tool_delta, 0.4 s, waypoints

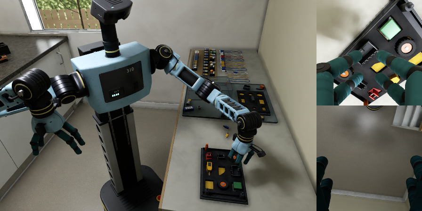R -334 492 497, 0 100 0, 100 0 -1, 112, tips 19 -66 131, 19 66 131, -19 66 131, -19 -66 131. L 306 766 649, 0 100 1, -82 0 -57, 19, tips 19 17 131, 19 -18 131, -19 -17 131, -19 17 130. Base. Camera 881, -3 58 82, 100 5 0

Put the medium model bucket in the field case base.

R500500500500500500500t500500500i500500500m500500500r500500500 L500500500500500500501t500500500i500501500m500500500r500500500 B428574499
